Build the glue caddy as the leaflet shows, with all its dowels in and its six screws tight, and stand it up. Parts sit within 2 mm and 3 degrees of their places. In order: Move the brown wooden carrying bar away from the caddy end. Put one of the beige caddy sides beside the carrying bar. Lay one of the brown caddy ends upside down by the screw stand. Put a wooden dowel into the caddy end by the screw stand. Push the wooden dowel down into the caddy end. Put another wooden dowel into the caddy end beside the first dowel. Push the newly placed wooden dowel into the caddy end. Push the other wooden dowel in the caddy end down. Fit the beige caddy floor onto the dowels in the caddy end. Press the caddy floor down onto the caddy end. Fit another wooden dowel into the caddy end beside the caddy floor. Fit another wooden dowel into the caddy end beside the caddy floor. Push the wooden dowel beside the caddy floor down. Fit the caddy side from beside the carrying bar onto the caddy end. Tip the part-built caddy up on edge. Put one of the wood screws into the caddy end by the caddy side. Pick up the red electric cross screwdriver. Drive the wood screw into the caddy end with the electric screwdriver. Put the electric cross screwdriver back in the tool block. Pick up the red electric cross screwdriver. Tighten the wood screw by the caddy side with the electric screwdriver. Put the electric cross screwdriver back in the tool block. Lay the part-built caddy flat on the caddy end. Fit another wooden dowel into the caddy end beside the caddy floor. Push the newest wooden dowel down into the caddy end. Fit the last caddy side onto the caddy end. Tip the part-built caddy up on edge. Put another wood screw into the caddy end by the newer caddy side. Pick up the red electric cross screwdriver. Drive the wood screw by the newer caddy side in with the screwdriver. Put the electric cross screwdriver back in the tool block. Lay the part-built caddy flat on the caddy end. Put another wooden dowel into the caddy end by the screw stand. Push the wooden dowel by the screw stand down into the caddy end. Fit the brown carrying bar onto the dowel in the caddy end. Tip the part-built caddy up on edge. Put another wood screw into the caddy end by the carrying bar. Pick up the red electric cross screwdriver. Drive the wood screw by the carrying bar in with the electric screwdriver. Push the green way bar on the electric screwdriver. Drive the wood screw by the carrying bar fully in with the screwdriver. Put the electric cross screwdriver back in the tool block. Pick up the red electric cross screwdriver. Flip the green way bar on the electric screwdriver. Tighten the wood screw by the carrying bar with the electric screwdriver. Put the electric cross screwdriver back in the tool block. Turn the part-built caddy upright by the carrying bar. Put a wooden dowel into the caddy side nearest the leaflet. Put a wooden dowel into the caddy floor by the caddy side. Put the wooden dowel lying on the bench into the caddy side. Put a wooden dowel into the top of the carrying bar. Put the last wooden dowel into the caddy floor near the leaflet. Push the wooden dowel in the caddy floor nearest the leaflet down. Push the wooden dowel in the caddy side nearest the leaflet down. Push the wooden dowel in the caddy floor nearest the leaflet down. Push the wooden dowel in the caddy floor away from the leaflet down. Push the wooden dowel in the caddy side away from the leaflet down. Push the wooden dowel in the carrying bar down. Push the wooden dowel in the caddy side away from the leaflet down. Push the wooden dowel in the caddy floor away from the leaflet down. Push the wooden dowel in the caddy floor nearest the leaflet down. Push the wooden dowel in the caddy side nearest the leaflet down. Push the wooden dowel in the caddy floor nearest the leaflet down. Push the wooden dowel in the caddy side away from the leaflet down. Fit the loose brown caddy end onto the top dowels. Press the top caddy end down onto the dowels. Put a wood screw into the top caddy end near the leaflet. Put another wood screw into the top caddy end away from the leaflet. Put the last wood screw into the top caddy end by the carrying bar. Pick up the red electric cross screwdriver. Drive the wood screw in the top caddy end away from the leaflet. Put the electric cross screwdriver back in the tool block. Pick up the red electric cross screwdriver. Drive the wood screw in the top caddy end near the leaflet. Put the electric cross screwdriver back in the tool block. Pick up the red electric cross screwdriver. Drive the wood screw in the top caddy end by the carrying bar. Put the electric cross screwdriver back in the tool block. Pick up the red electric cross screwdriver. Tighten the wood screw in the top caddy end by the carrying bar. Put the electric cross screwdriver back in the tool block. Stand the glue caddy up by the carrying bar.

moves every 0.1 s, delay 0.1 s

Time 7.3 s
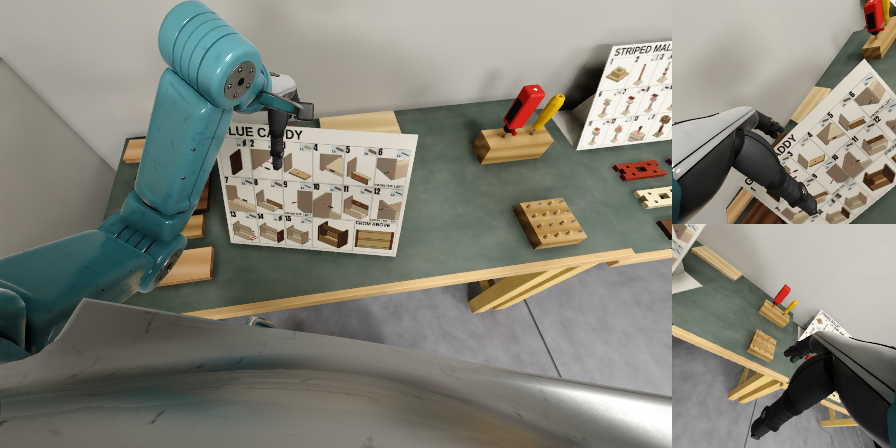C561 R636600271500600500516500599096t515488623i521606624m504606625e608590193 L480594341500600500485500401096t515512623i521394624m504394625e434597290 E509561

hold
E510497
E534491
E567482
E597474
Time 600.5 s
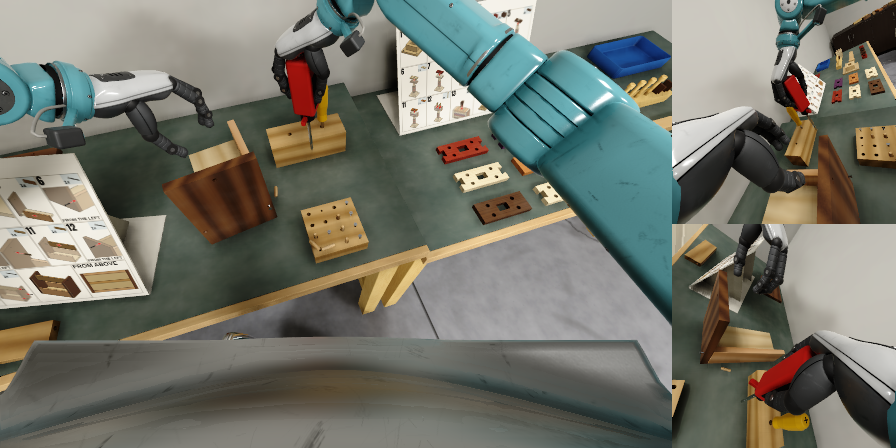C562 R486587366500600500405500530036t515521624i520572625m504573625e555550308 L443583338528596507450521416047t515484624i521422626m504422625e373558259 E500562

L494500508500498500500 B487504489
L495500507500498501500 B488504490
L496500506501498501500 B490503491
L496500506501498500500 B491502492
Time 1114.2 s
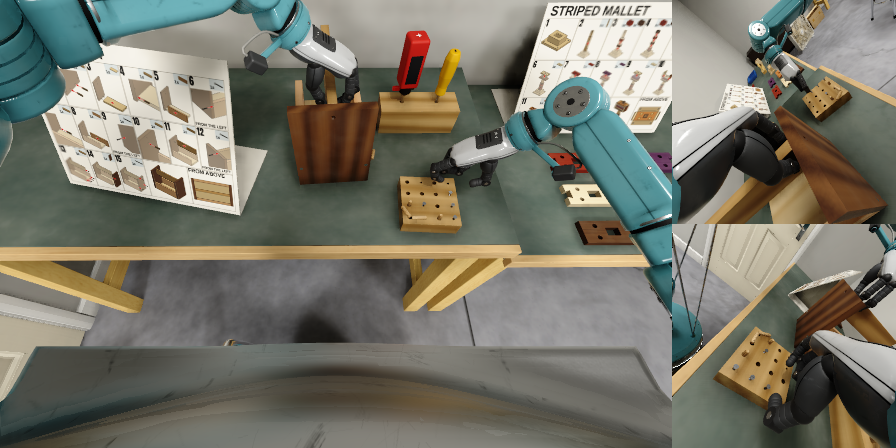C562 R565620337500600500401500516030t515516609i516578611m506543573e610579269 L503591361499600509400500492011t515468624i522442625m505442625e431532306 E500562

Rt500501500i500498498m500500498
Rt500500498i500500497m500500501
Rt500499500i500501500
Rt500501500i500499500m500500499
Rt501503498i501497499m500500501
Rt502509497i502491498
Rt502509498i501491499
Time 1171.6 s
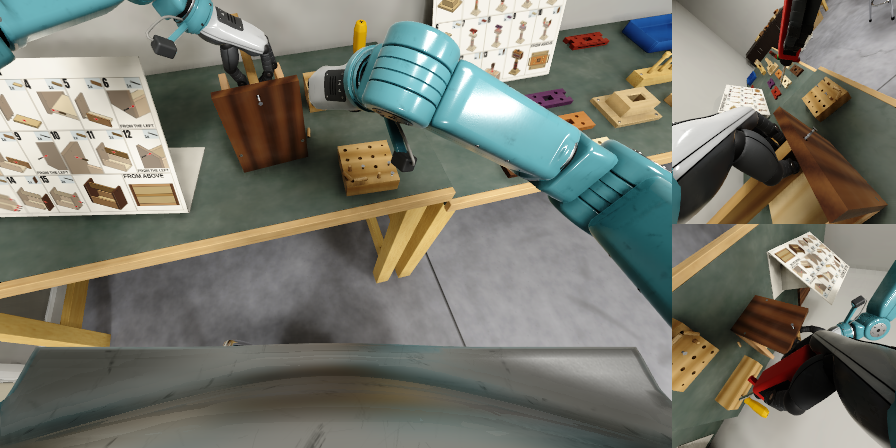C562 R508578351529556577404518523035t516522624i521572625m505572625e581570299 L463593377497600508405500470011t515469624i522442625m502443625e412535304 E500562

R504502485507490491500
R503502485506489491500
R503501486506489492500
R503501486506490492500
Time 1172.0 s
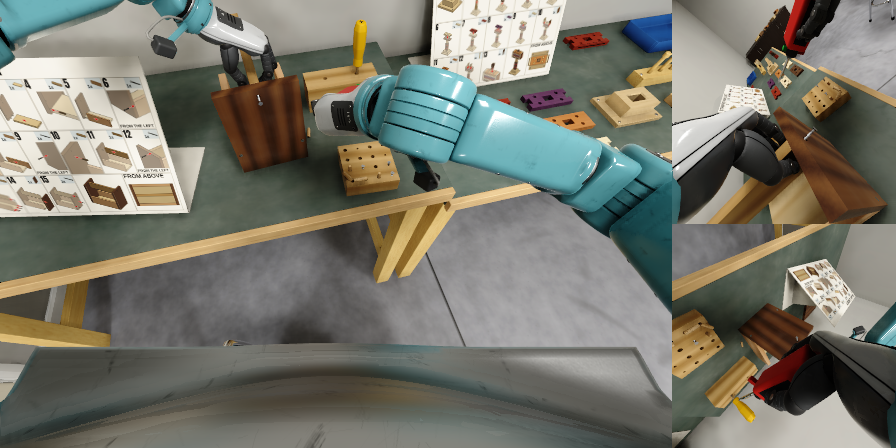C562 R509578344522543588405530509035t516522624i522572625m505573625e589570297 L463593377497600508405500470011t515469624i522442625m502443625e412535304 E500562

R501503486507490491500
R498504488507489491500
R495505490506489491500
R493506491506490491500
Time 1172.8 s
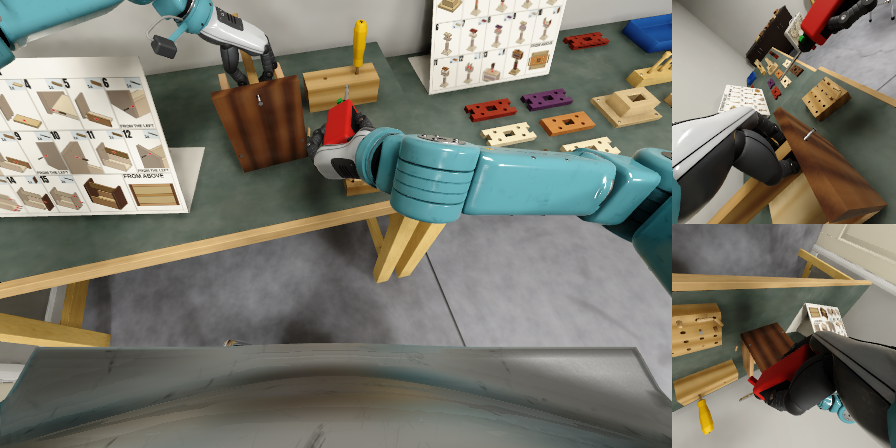C562 R505582336502522598415552490035t516522624i522572625m505573625e592569296 L463593377497600508405500470011t515469624i522442625m502443625e412535304 E500562

R491505491506489492500
R492506491507490492500 Lm501519489
R492507491507490492500
R492507492506489491500
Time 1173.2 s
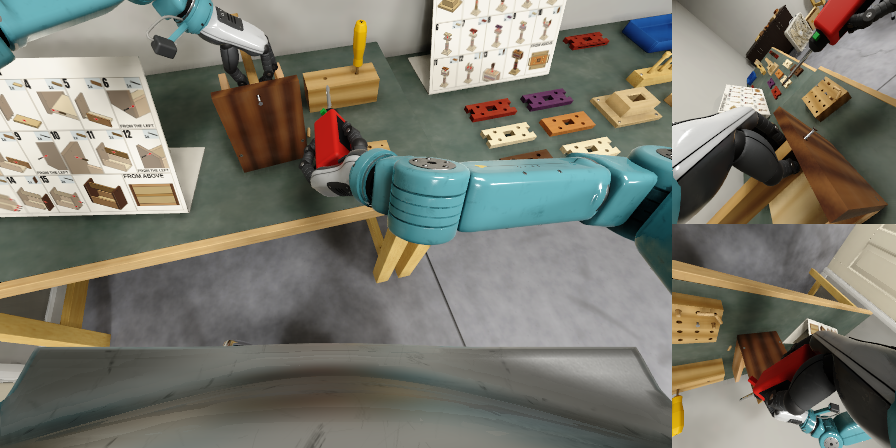C562 R500585332487511598426565483035t516522624i522572625m505573625e592568297 L463593377497600508405500470011t515469624i521442625m504442625e412535304 E500562

R492507493506489491500
R492506493507489491500
R491506492507489492500
R490506492506490492500
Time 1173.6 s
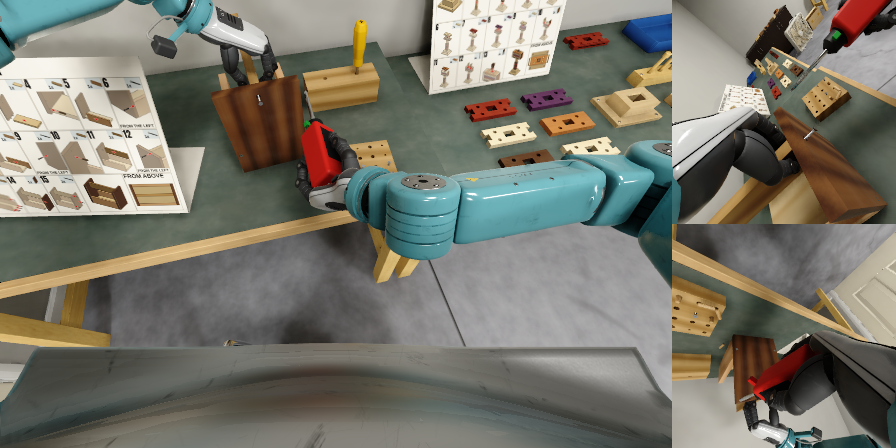C562 R496587329474505596437575479035t516522624i522572625m505573625e592567297 L463593377497600508405500470011t515469624i521442625m504442625e412535304 E500562

R484507493505492493500
R479507494503494495500e480500508
R477507495e476503507
R478505496e477506505
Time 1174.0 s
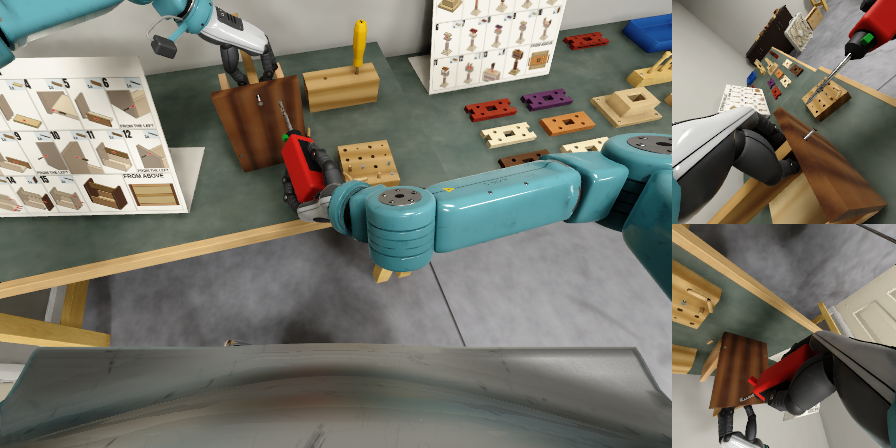C563 R486591322464502593447582478035t516522624i522572625m505573625e585568296 L462595373497600508405500470011t515468624i521442625m504442625e410537301 E500562

R483504495500500500500e482506502
R489503496e488504501
Re494502501
hold
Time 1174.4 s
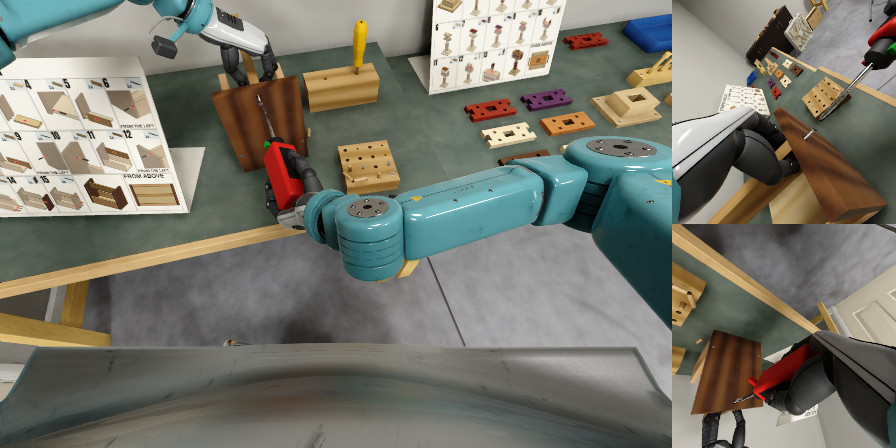C562 R482592324464502593447582478035t515522624i522572625m505573625e578569301 L463593377497600508405500470011t515469624i521442625m504442625e412536305 E500562

hold
hold
hold
R499499500
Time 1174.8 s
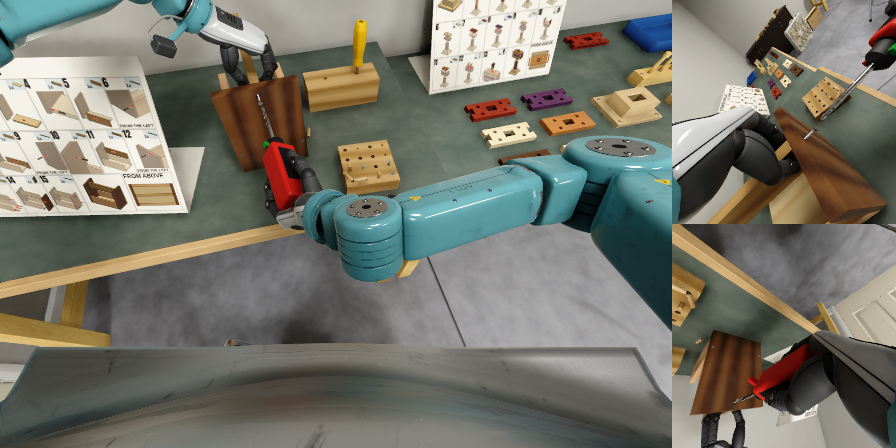C563 R480593321464502593447582478035t515522624i522572625m505573625e576570297 L462595373497600508405500470011t515468624i521442625m504442625e410537301 E500562

R498500501
R498500502501501500500
R498501503
R497501503500501500500
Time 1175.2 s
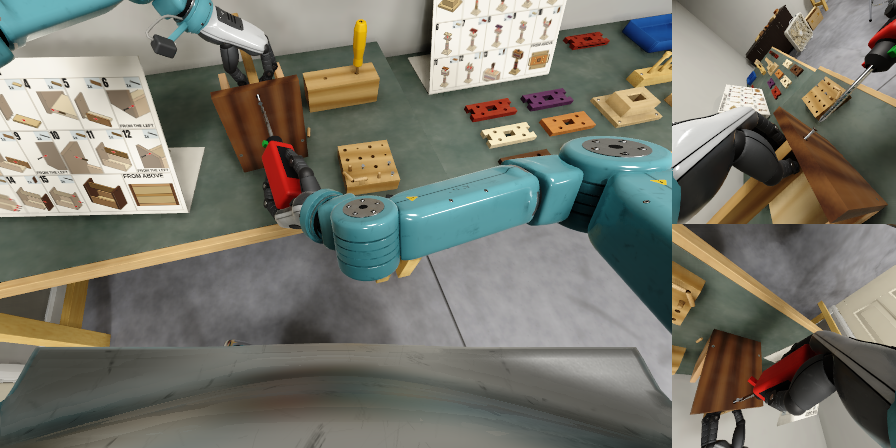C563 R479593321465501593447582479035t515522624i522572625m505573625e576570297 L462595373497600508405500470011t515468624i521442625m504442625e410537301 E500562

R497501502500501500500
R498500502500501500500
R498500501500501500500
R499499501
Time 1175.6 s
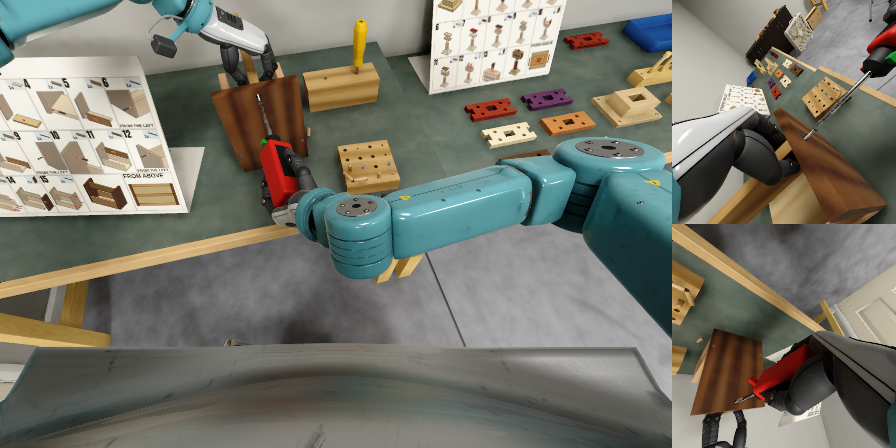C563 R478594323466501594446582480035t515522624i522572625m505573625e574571297 L462595373497600508404500470011t515469624i521442625m504442625e410537301 E500562

hold
hold
hold
R500500500
R500501500
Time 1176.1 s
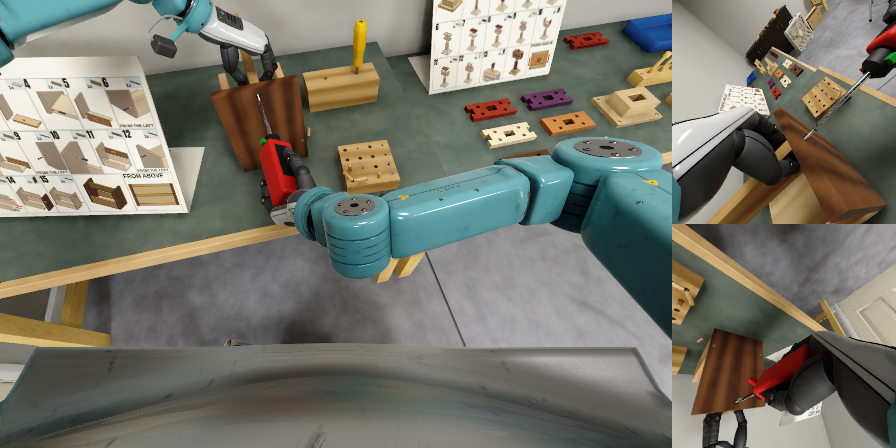C563 R478594323466501594446582480035t515522624i522572625m505573625e574571298 L462595373497600508404500470011t515468624i521442625m504442625e410537301 E500562

R500501501
hold
R500500501
hold
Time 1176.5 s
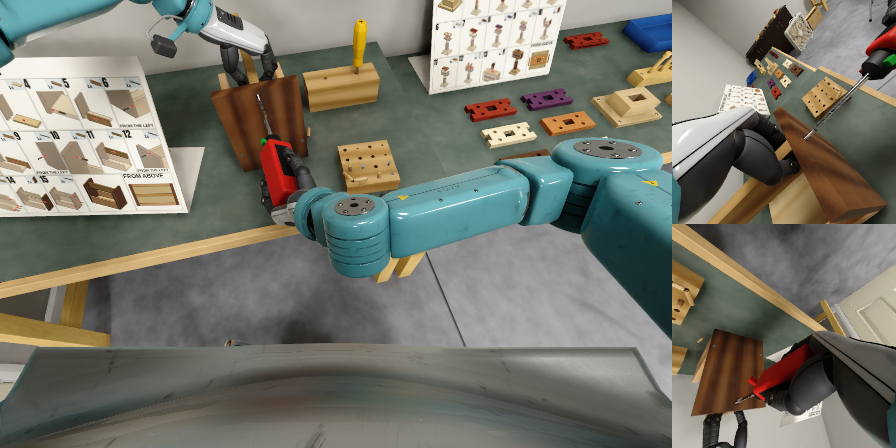C563 R478594323466501594446582480035t515522624i522572625m505573625e574571297 L462595373497600508404500470011t515468624i521442625m504442625e410537301 E500562

hold
hold
R499499501t505544481i498468488m500483494
Rt505546479i498467487m500482493
R498499502
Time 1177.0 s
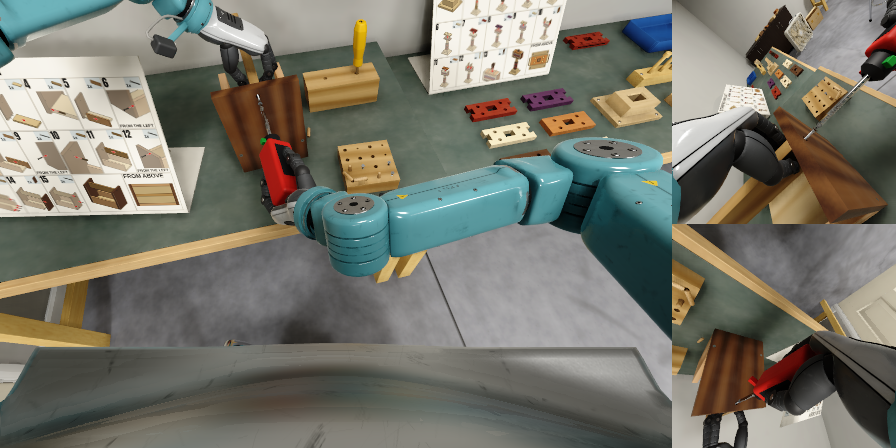C563 R478594324466501594446582480035t516522624i518572625m504572625e574571297 L462595373497600508404500470011t515468624i521442625m504442625e410537301 E500562

R499500502
hold
hold
hold
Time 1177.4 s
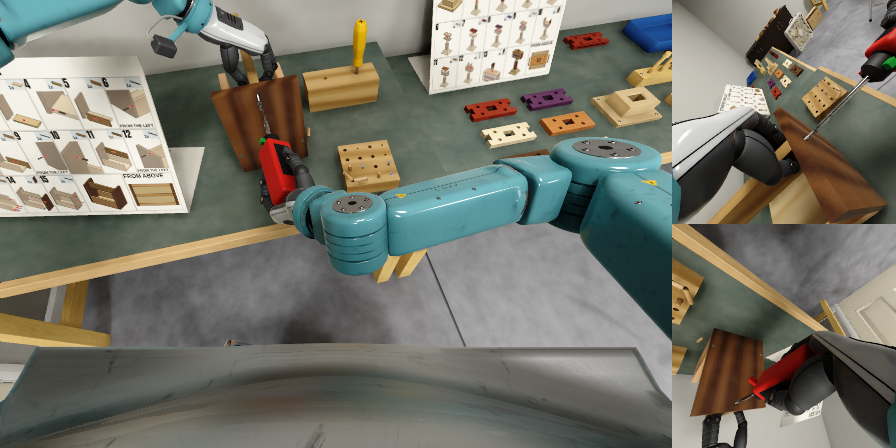C563 R478594324466501594446582480035t516522624i522572625m505573625e573571298 L462595373497600508405500470011t515468624i521442625m504442625e410537301 E500562

R500499502
L501500499
hold
hold
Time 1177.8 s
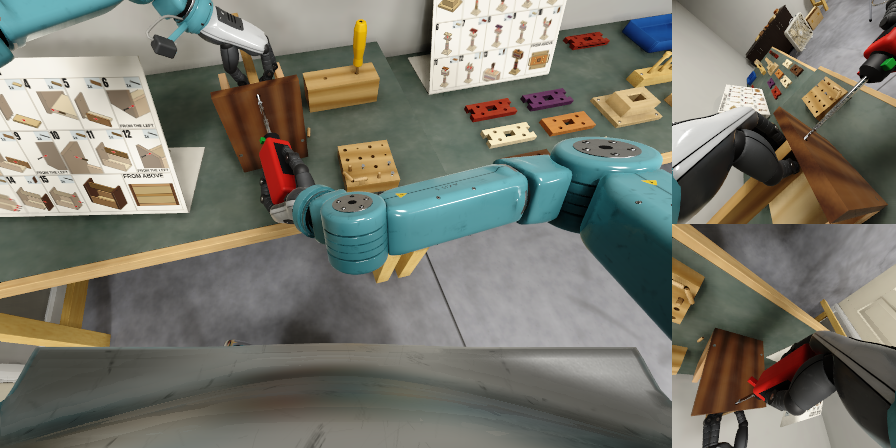C563 R478594324466501594446582480035t515522624i522572625m505573625e573571298 L462595373497600508405500470011t515468624i521442625m504442625e410537301 E500562

R499499502
R499499503 L500500499
R499498504
R499498505 L501500499
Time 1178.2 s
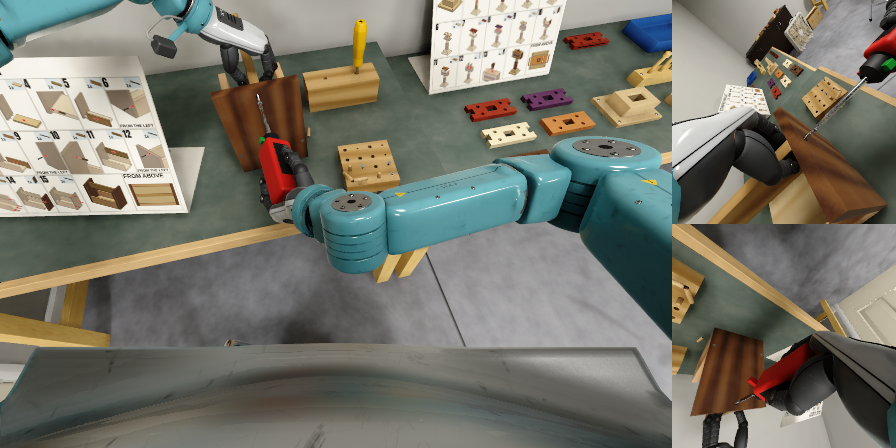C563 R478594324466501594446582480035t515522624i522572625m505573625e573571298 L462595373497600508405500470011t515468624i521442625m504442625e410537301 E500562

R499498506 L501500498
R499498507
R500498508
R500498508t507546479
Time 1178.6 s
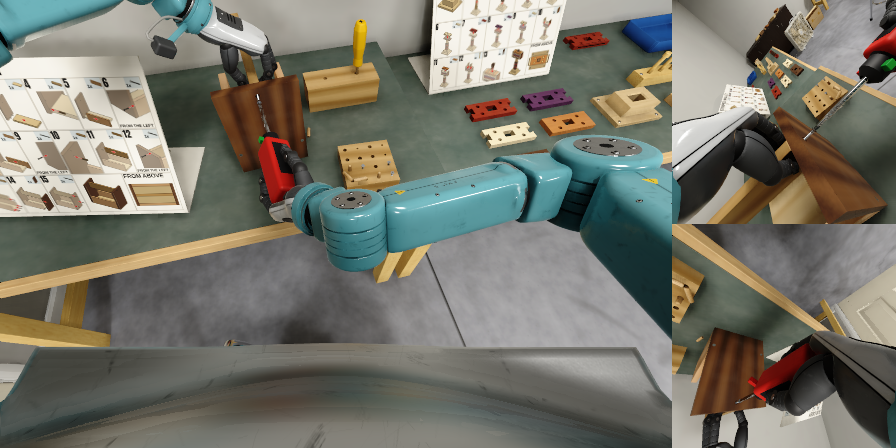C563 R477594325466501594446582479035t514522624i523572625m505573625e573570298 L461595373497600509405500470011t514468624i520442625m504442625e410537301 E500562

hold
R499499507
hold
Lt507454473i499526487m501518490
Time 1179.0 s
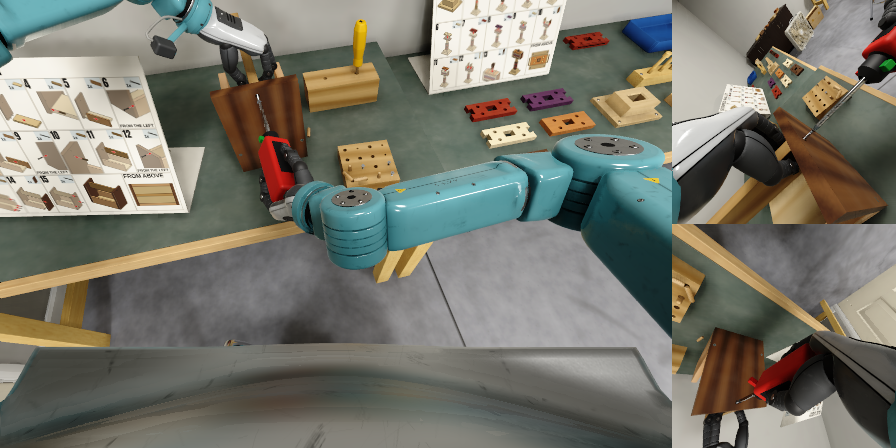C563 R477594325466501594447582479035t514522624i523572625m505573625e573570298 L461595373497600509405500470011t514468624i520442625m504442625e410537301 E500562

L502500497
Rt508546479
Lm503519489
hold
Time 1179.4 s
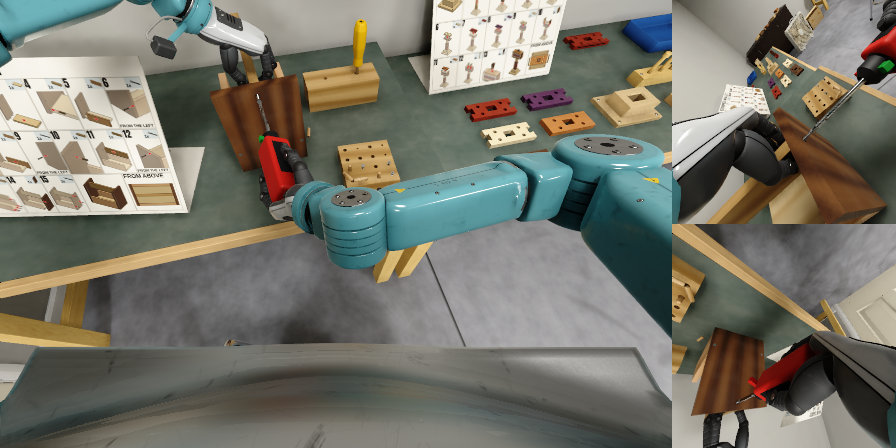C563 R477594325466501594447582479035t515522624i523572625m505573625e573570298 L461595373497600509405500470011t513468624i520442625m502442625e409537301 E500562

hold
hold
hold
Rt509546478i497467486
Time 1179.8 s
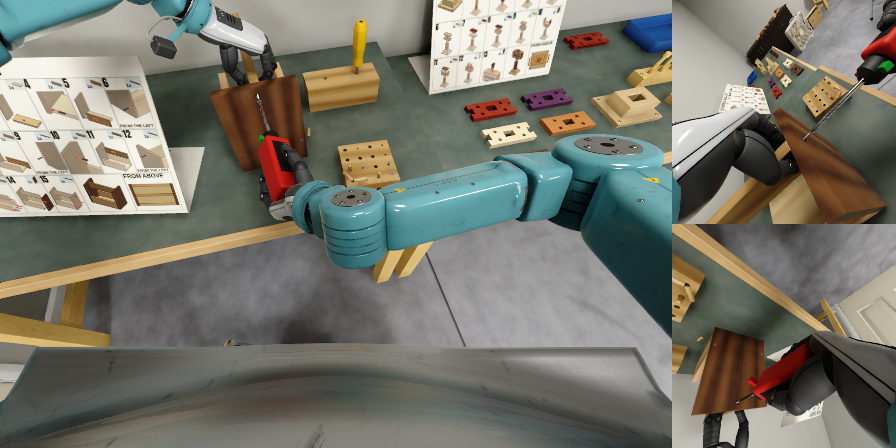C563 R477594325466501594447582480035t515522624i523572625m505573625e573570298 L461595373497600509405500470011t513468624i521442625m504442625e409537301 E500562

hold
hold
Ri491466485
hold
